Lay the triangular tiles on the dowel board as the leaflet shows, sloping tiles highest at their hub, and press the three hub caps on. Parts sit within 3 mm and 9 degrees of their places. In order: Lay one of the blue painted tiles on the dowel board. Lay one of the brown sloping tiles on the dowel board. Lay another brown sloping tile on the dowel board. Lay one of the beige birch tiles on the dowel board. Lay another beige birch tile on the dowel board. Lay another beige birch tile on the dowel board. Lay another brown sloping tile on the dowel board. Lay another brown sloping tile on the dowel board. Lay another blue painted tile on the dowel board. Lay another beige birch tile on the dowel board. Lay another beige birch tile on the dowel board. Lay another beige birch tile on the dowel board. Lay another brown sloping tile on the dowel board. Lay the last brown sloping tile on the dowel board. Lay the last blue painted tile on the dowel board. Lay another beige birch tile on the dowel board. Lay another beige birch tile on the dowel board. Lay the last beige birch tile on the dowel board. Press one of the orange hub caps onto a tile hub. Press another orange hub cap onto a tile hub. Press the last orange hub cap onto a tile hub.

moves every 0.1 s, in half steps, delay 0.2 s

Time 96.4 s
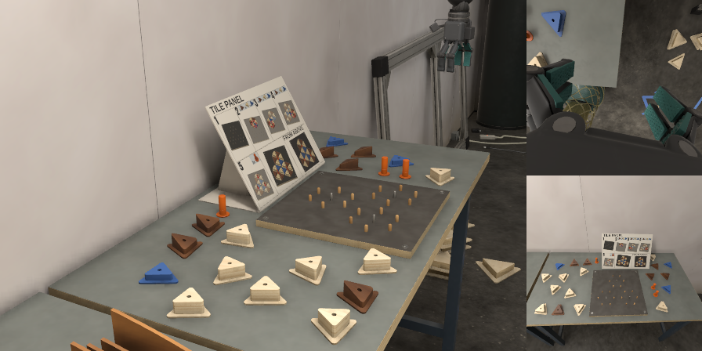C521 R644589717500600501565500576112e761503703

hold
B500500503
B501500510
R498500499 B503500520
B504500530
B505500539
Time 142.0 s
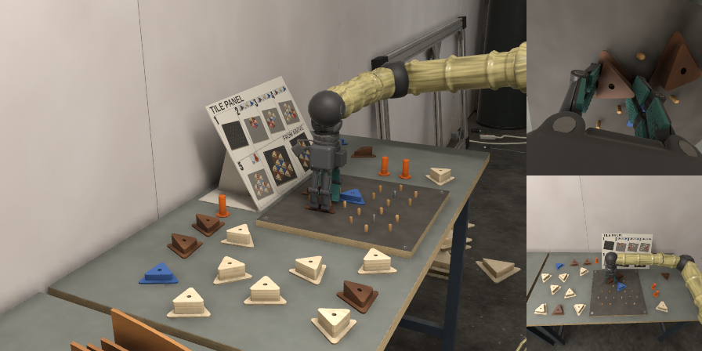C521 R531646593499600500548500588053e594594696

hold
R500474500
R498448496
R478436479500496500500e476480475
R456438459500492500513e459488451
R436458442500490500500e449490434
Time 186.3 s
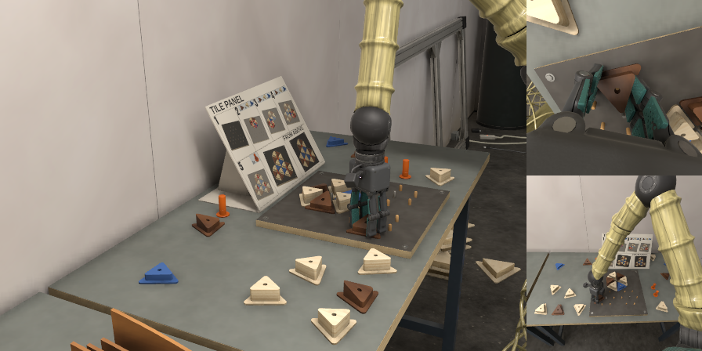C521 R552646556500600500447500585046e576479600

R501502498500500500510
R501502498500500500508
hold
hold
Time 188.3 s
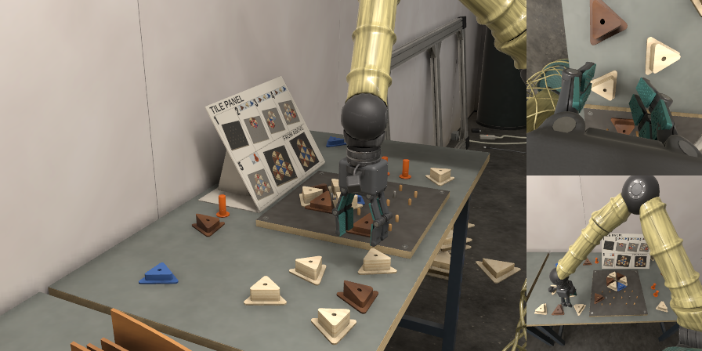C521 R539631506500600501418499558066e570488588

R482542428497482500500
R489546457499488502500
R496538482
R501520496
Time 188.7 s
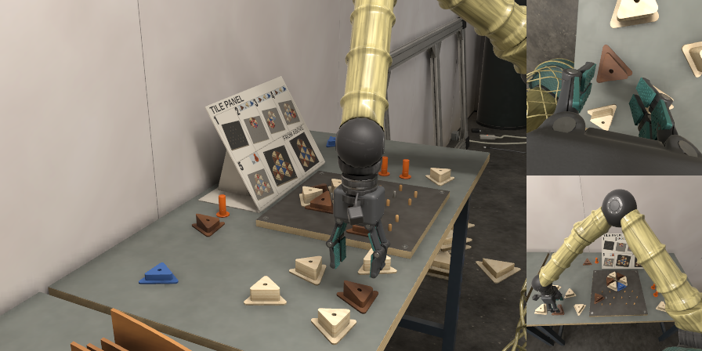C521 R536639493500600501413500549066e564499576

hold
hold
hold
hold
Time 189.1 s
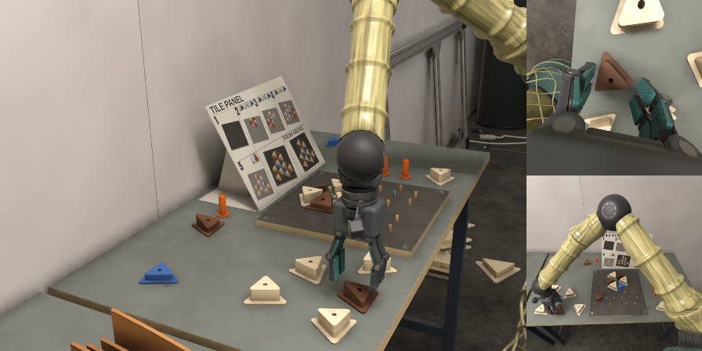C521 R536641493499600500412499548066e564500574

hold
R499502502
hold
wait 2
R504514501500498500500
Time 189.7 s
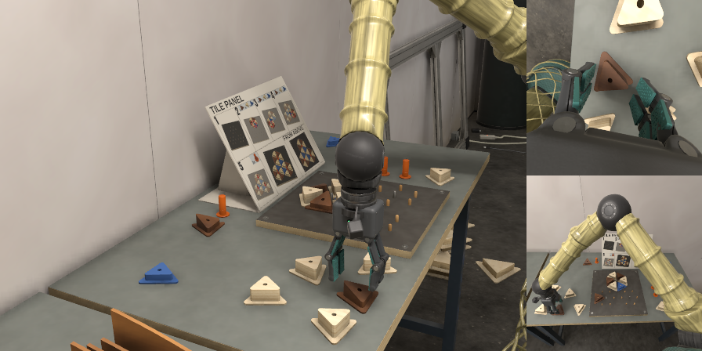C521 R536641493499600500412499548066e564500574

R504532501
R503536500
R501530498
R503520500e491516499
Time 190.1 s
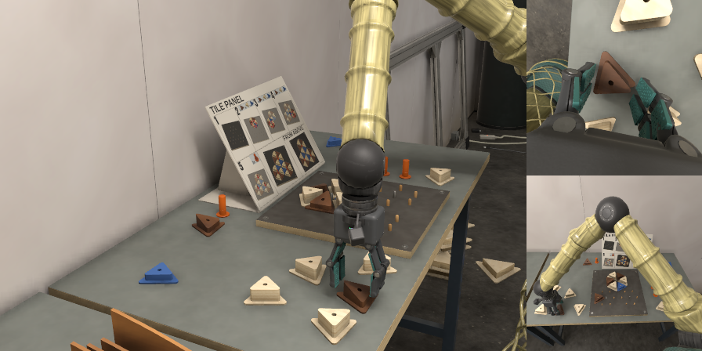C521 R536647493500600500412499548066e562503572

R502512501e493512503
Re499502502
hold
R501498498500500500469
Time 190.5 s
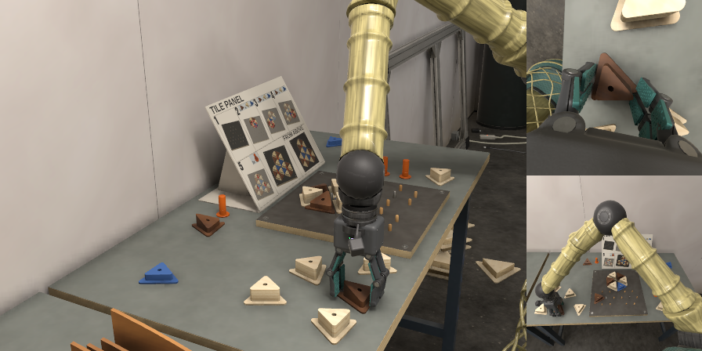C521 R537650493500600500412499548066e561505572

hold
hold
hold
hold
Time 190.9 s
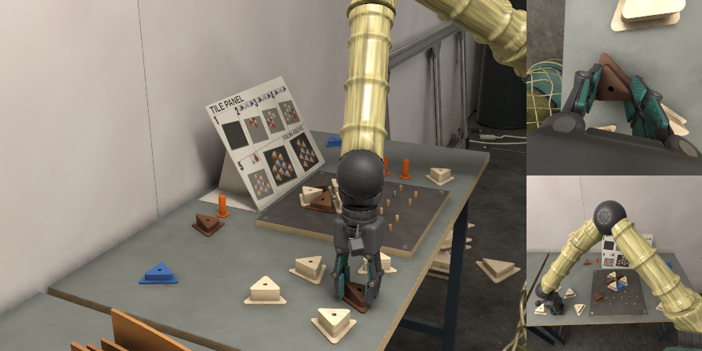C521 R537650493500600500412500548046e561505572

hold
R500474500500498500500
R502448504500494500500
R509424521500488500500
R520416541500484500500
R528428564500484500500e521446584
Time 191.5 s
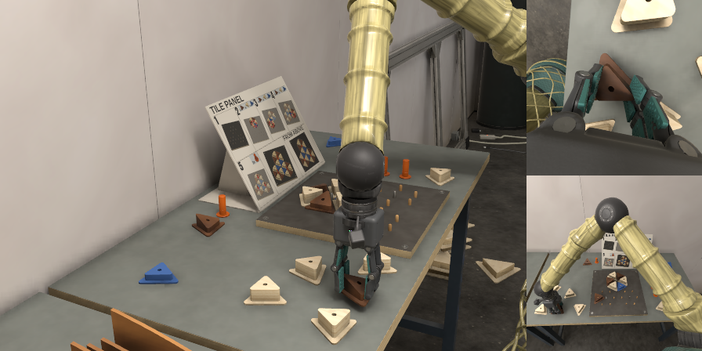C521 R537642494500600500410499545046e564499577

R535450582501484498500
R540472592501484498500
R542488596501484498500
R544496597501484498500e516478585
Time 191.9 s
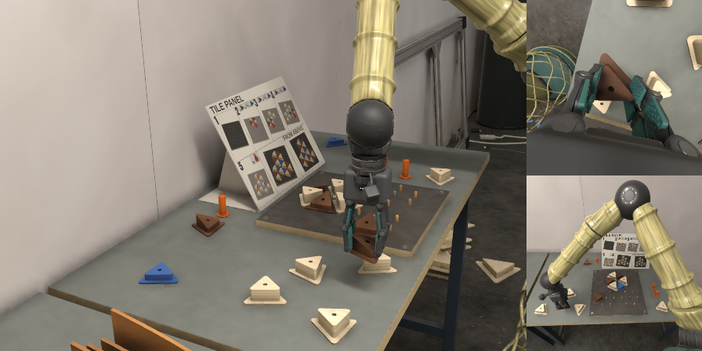C521 R545628512499600500405499532046e569487595

R543498599501484498500e516482585
R543500599501482498500e521482581
R543500599501484498500e524484581
R544500597502484501500e527486583
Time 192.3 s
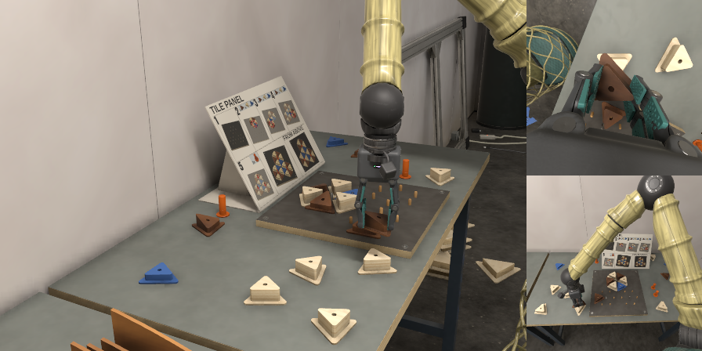C521 R554628534500600499402500519046e574482614

R544502597502484501500
R544508597501484498500
R542516593501484498500
R537530583503484500500e515506552
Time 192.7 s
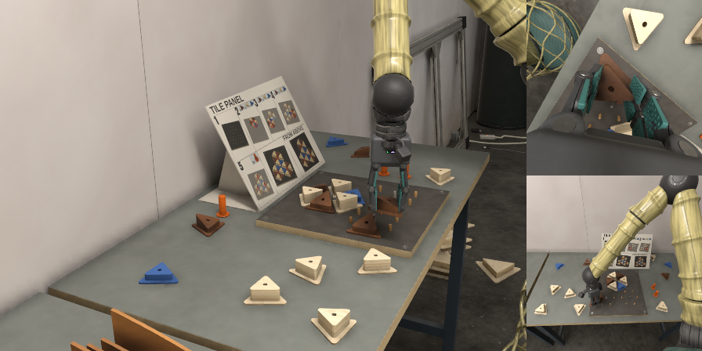C521 R564629555499600499400499507046e580480633

R530540565503486500500
R518542537
R508536516
R504520505500498500500
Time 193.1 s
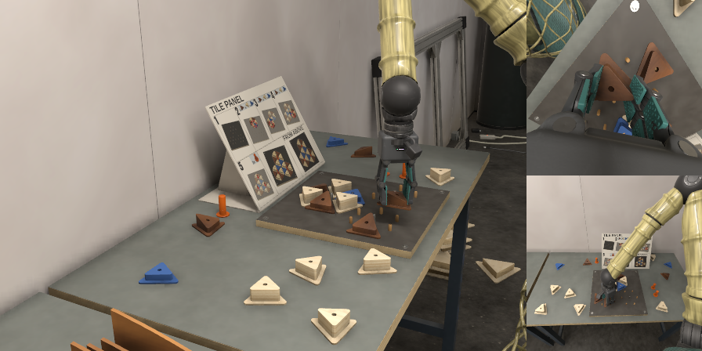C521 R570635569500600499400500498046e581482640

R502506501500498500500
hold
hold
hold
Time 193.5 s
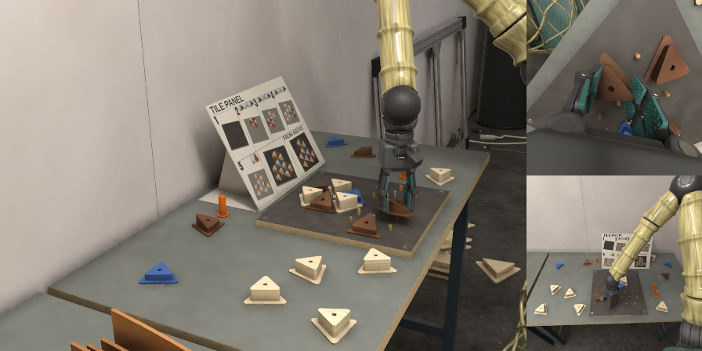C521 R570639571500600500400500497046e579483638

hold
R501498498
R500498497
hold
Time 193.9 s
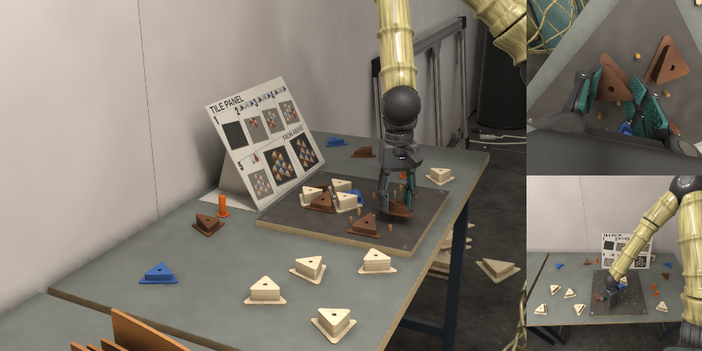C521 R570639570500600500400500497046e579483638

hold
hold
R503506500
R503512500
